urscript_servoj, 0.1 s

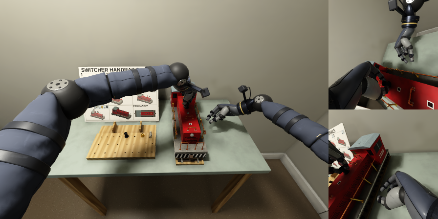R joints 62 51 -67 69 -62 56 -164, 615 -240 887, -30 75 -59, 95 14 -29, 4, tips 15 32 125, 16 60 125, 6 43 74, -10 40 66, -21 39 59. L joints 95 3 -94 69 71 -56 29, 634 -118 975, 11 9 -99, -74 67 -2, 4, tips 16 -33 124, 16 -59 126, 7 -44 66, -10 -42 59, -21 -40 54. Torso joints 652. Base. Camera 135 -2 1372, 76 -2 -65, -2 -100 0
servoj([1.0846, 0.8946, -1.1641, 1.2017, -1.0875, 0.9854, -2.8689]) # right
rq_move(243) # right
set_thumb([0.015, 0.032, 0.125]) # right
set_index([0.016, 0.060, 0.125]) # right
set_middle([0.006, 0.043, 0.074]) # right
set_ring([-0.010, 0.040, 0.066]) # right
set_little([-0.021, 0.039, 0.059]) # right
servoj([1.6520, 0.0497, -1.6463, 1.2055, 1.2368, -0.9847, 0.5091]) # left
rq_move(245) # left
set_thumb([0.016, -0.033, 0.124]) # left
set_index([0.016, -0.059, 0.126]) # left
set_middle([0.007, -0.044, 0.066]) # left
set_ring([-0.010, -0.042, 0.059]) # left
set_little([-0.021, -0.040, 0.054]) # left
set_torso([0.652])
set_base([0.000, 0.000, 0.0000])

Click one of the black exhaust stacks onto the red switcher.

set_thumb([0.015, 0.032, 0.124]) # right
set_index([0.015, 0.060, 0.125]) # right
set_middle([0.006, 0.044, 0.074]) # right
set_ring([-0.010, 0.040, 0.067]) # right
servoj([1.6509, 0.0493, -1.6466, 1.2061, 1.2355, -0.9846, 0.5102]) # left
rq_move(242) # left
set_thumb([0.015, -0.032, 0.124]) # left
set_index([0.016, -0.061, 0.125]) # left
set_middle([0.007, -0.045, 0.066]) # left
set_little([-0.022, -0.041, 0.053]) # left
set_base([0.000, 0.000, -0.0001])
